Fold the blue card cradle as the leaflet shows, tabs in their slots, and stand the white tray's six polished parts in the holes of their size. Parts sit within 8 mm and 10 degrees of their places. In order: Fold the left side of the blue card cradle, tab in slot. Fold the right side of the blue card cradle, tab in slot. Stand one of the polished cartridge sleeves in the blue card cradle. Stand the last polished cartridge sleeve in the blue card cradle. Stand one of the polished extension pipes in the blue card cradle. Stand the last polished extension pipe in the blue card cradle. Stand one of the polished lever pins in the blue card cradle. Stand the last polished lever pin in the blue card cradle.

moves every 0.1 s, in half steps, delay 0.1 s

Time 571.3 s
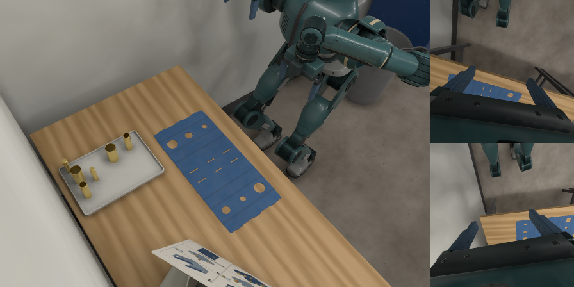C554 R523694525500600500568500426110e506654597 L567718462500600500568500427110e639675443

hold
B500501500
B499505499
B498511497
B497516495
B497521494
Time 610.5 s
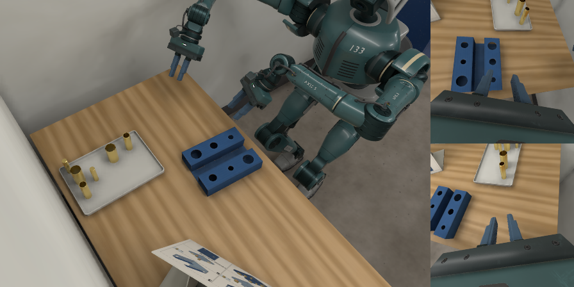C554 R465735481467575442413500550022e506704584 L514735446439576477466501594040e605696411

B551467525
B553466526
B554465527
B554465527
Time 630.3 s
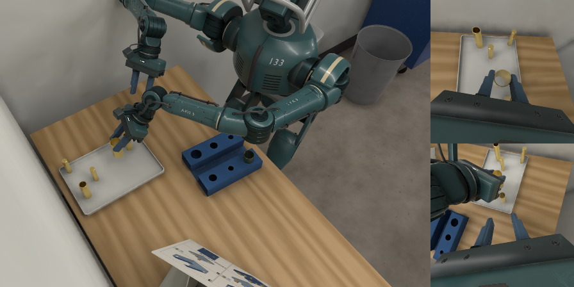C554 R445727456477585453409499542038e429698549 L426748422438574474462500592033e532708416

hold
hold
hold
R500500498 L510498488
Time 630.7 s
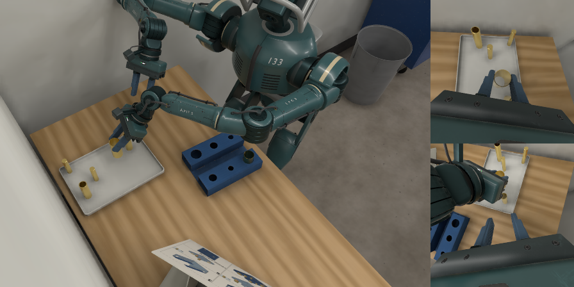C554 R445728455478585453409499542038e429698548 L425748422438574474462500592033e532708416

R499498496 L524494474500498500500
R499496492 L544490460
R497496492 L564490457500496500500
R499496494 L583490464500494500500
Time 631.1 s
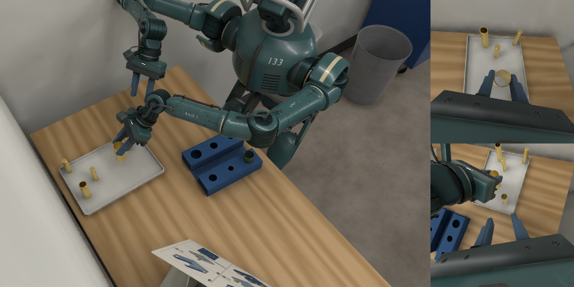C554 R445727454478585453409499542038e429698547 L432747416438574473461501592033e540707407

R499498494 L596492482500492500500
R494506491502500500500 L602494503500492500500
R489518486504500497500 L600496518502492498500e564480461
R484534474508498497500 L598496526502492498500
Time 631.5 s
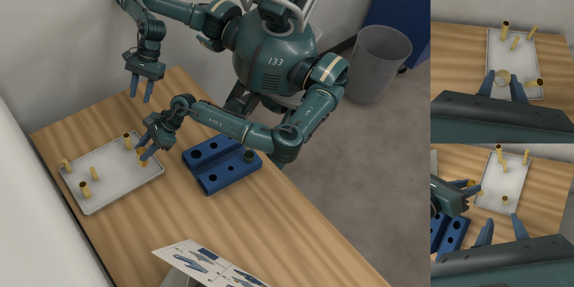C554 R444728452478586454409499542038e429698545 L453745414439574470456500590033e555704396

R476546466512498496500 L599496532500492498500
R472556456513498494500 L599496532500492498500
R470560452513498494500 L596496530500492500500
R470560456513498494500 L592498531502492500500
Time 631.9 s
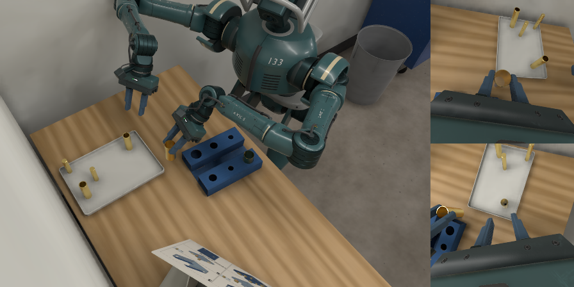C554 R439738444482590461409500541038e427700535 L474744420441574467451500587033e566701391

R473552462511498494500 L584500528502494498500
R481538471508498497500e500504465 L558512519500496498500
R486526480504500497500 L532522509
R492512489502500500500 L513520506
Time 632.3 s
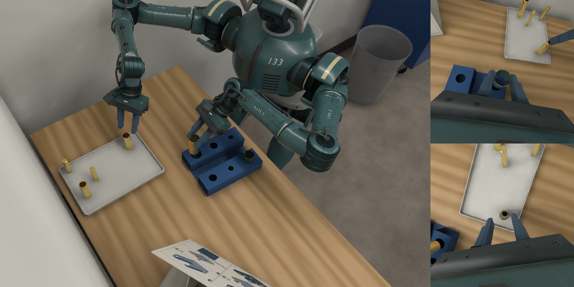C554 R435748436486594468408500539038e427702527 L489745425443574465447500585033e571701390

hold
hold
hold
hold
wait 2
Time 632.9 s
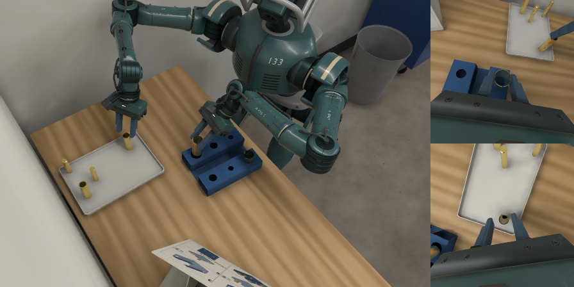C554 R434749435486594469408500539038e427702527 L490747426443574465447500585033e571702390

L498500500
R498500502
hold
R500500500
hold
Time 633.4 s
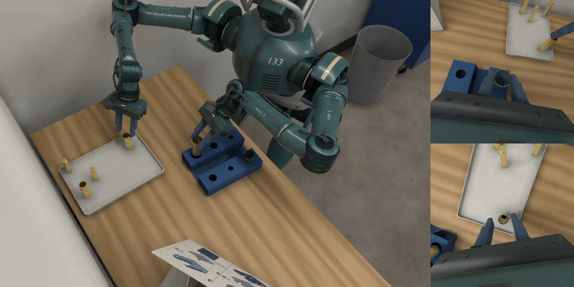C554 R434749436486594469408500539038e427702527 L489747426443574465447500585033e571702390

R500502500 L500500498
R500506500 L497502494
R500508500 L497504492500498500500
R500510498 L497504494
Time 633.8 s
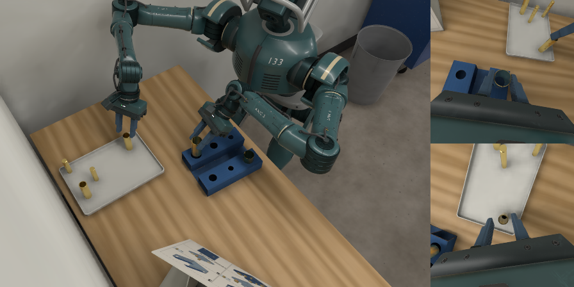C554 R434750436486594469408500539038e427702527 L489748425443574464447500585033e571702389

R500512500 L500504498
R500512500 L500504500
R500510500 L500504500
R500510498 L500504500
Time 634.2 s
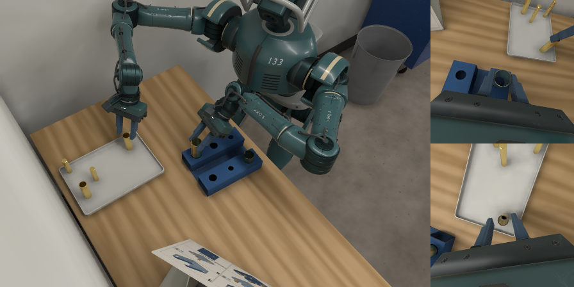C554 R434753435486594469408500539038e427703527 L489748425443574464447500585033e571703389

R500510500 L500506500
R500510500 L500508500
R500510500 L500510500
R500510500 L500510500
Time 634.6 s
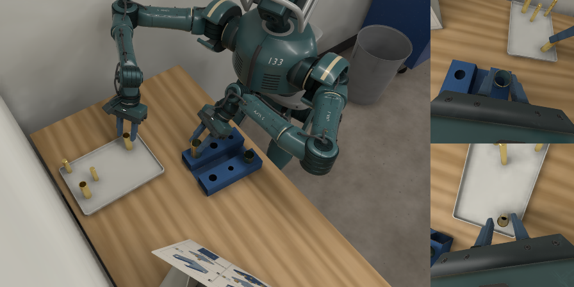C554 R434755435486594469408500539038e427704527 L489750425443574464447500585033e571704389

R500510500 L500512500
R500512500 L500512500
R500512500 L500512500
R500510500 L500510502
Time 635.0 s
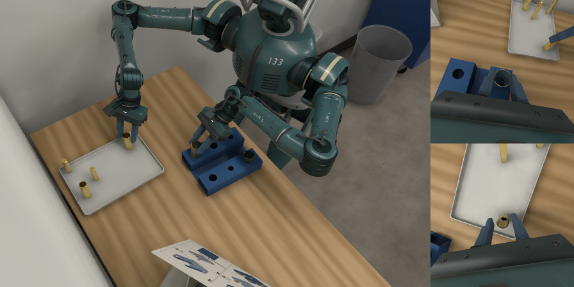C554 R434757435486594469408500539038e427705527 L489753425443574464447500585033e570705389

R500508500 L500510502
L500510500
L500512500
L500512500
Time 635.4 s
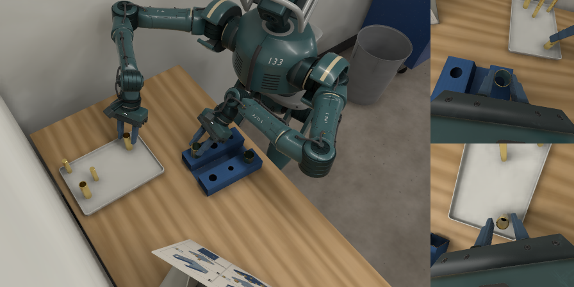C554 R434758435486594469408500539038e427706527 L489755425443574464447500585033e570707389

L500512500
L500510500
L500510500
L500512500
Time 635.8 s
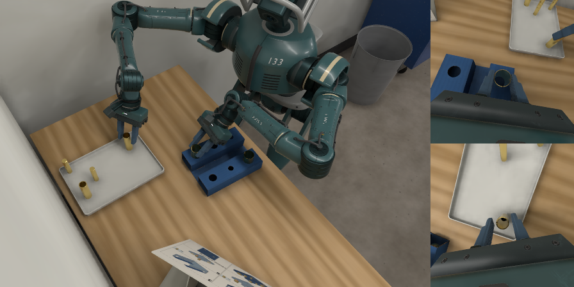C554 R434758435486594469408500539038e427706527 L489758425443574464447500585033e570708389

L500510500
hold
hold
R500500500500500500479 L500504500500500500513
hold
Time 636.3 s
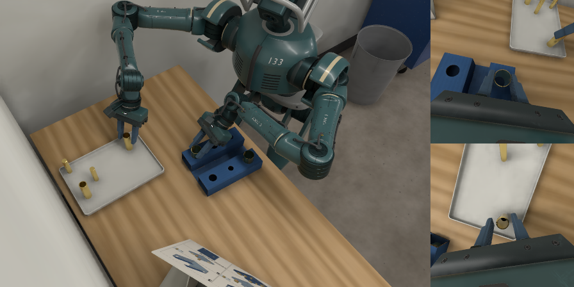C554 R434758435486594469408500539038e427706527 L489759425443574464447500585033e570709389

hold
hold
hold
hold
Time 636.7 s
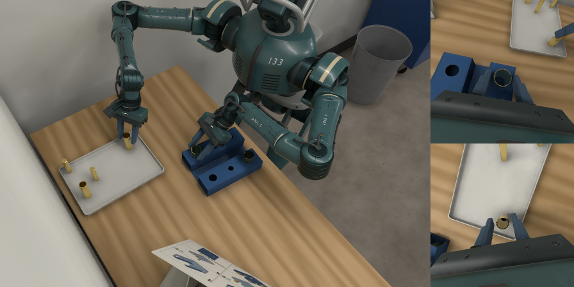C554 R434758435486594469408500539038e427706527 L489759425443574464447500585046e570709389

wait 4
R500500500500500500492
hold
L500498500
R500496500 L500496500
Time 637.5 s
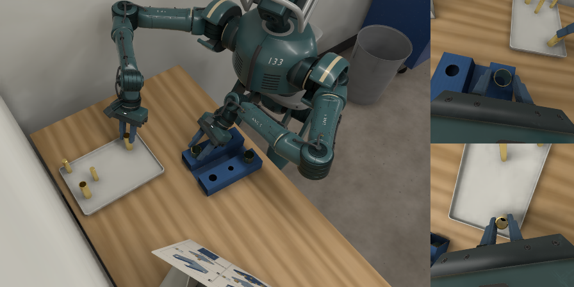C554 R434758435486594469408500539023e427706527 L489759425443574464447500585046e570709389

R500490500 L500490500
R500478500 L500482500
R508466501 L502466500
R527448504500498500500 L505444495
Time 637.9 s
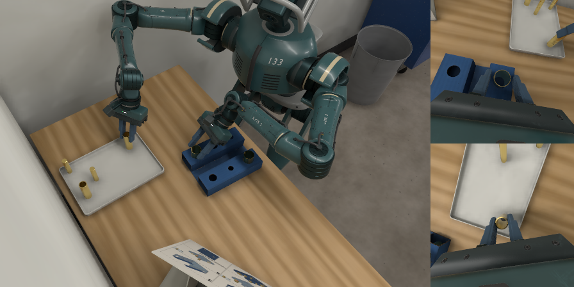C554 R434755435486594469408500539023e427704527 L489756425443574464447500585046e570706389

R552446509500496500500e504470501 L518434485
R579464513500496500500 L543446464
R596484514500496498500 L562464449
R601492511500496500500 L569474440
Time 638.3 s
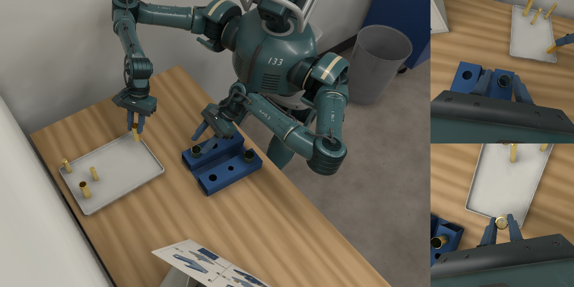C554 R447747438487594468407500537023e428700526 L495744420443574464447500585046e583701387

R603494507500496500500 L569478440
R602496501502496500500e512478451 L571478439
R603496497502496498500e517476442 L573478439
R602496491500496498500e523474433 L573478439
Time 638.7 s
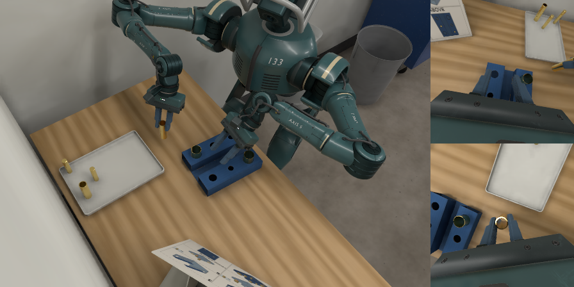C554 R469745439488594468406500534023e430695516 L510739407443574464447500585046e609702387

R601496487 L571478439
R601496485500496500500 L571478439
R599496485 L569478442
R595496486500496500500 L566478444
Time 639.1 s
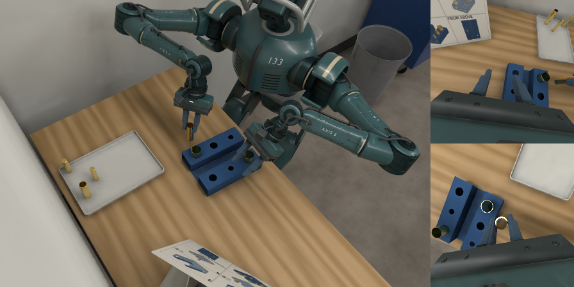C554 R491745437489594468405500532023e438690499 L526734394443574464447500585046e631706395

R579502489 L557482452
R549514492 L541488465
R524520496e513500482 L525492478
R508514499 L511498490
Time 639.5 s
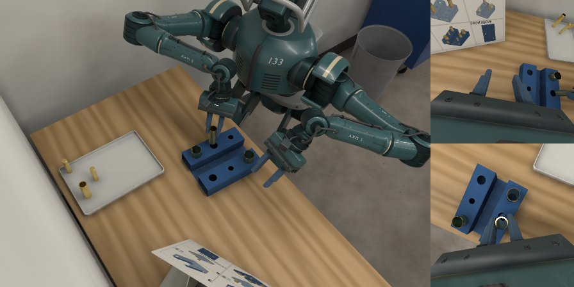C554 R505746435489594468405500531023e445689489 L537731385443574464447500585046e641709402

hold
hold
hold
R498502498
R497502496
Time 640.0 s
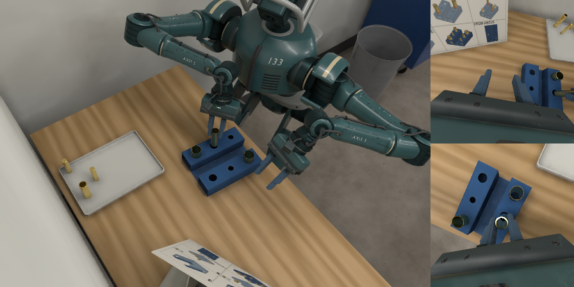C554 R506747435490594467405500531023e445689489 L538731384443574464447500585046e642709402

R497504496
R498504498
R500504500
R500504502
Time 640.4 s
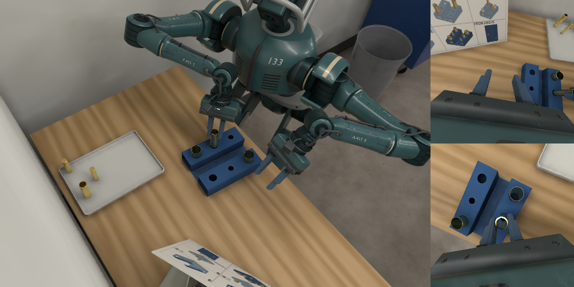C554 R505748434490594468405500531023e445690489 L538731384443574464447500585046e642709402

R500504502
R500504500
R500508498
R500512498
R500500500
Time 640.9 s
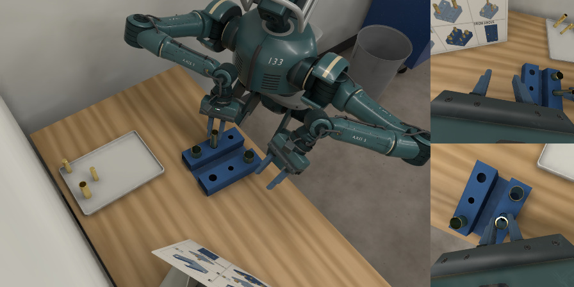C554 R505749434490594467405500531023e445690489 L538731385443574464447500585046e641709402

hold
hold
hold
hold
hold
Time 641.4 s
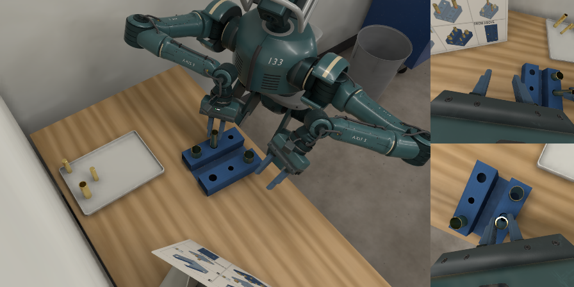C554 R505749434490594467405500531023e445690489 L538731384443574464447500585046e641709402

R498498500
R498496500
R500494498
hold
R502498498
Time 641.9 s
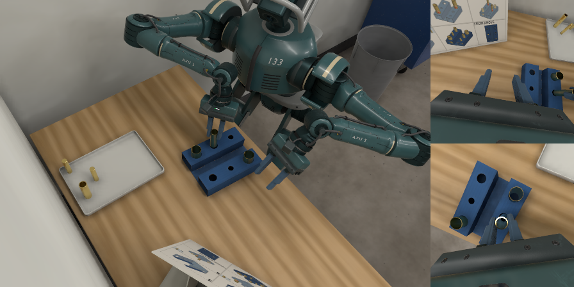C554 R505748434490594467405500531023e445690489 L538731384443574464447500585046e641709402

R500502500
R500504500
R500504500
R500504500
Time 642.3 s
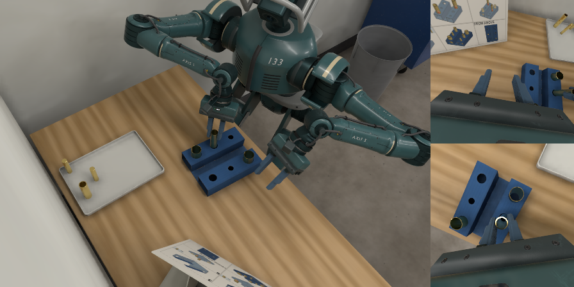C554 R505749434490594467405500531023e445690489 L538731384443574464447500585046e641709402

R500508500
R500512500
R500500500
hold
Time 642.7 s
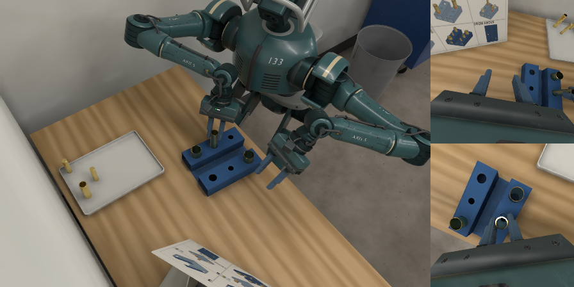C554 R505749434489594467405500531023e445690489 L538731384443574464447500585046e642709402

hold
hold
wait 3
R500498500
R500494500
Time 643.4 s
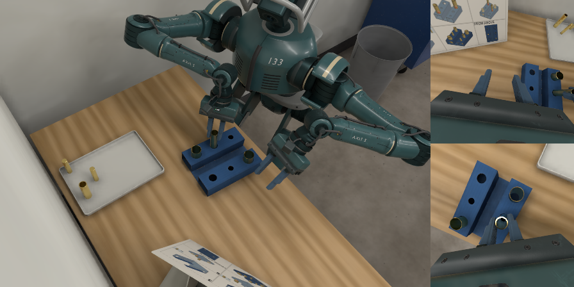C554 R505749434490594467405500531023e445690489 L538731384443574464447500585046e641709402

R502494500
hold
hold
R500502500
R500504500
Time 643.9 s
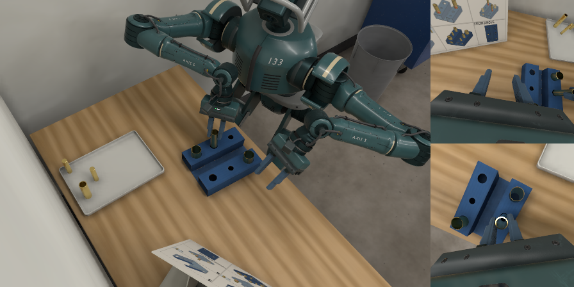C554 R505748434490594467405500531023e445690489 L538731384443574464447500585046e641709402

R500506500
R500508500
R500510500
R500510500
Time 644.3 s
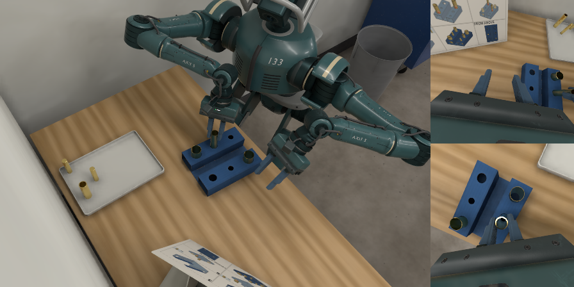C554 R505750434490594467405500531023e445691488 L538731384443574464447500585046e641709402

R500510500
R500510500
R500512500
R500512502
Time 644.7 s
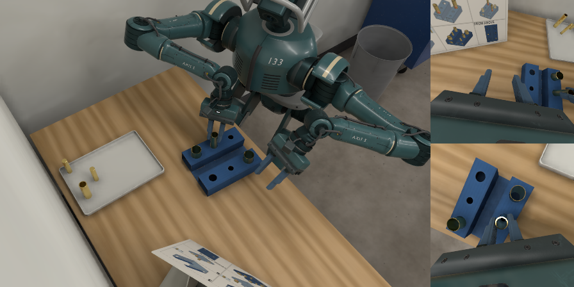C554 R505752434490594467405500531023e445692488 L538731384443574464447500585046e641709402

R500510502
R500510500
R500512500
R500512500
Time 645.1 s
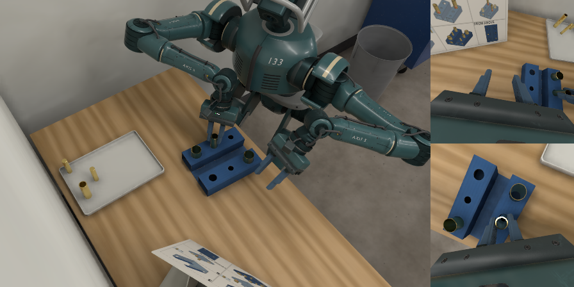C554 R505754434490594467405500531023e445693487 L538731384443574464447500585046e641709402

R500510500
R500510500
R500510500
R500512500
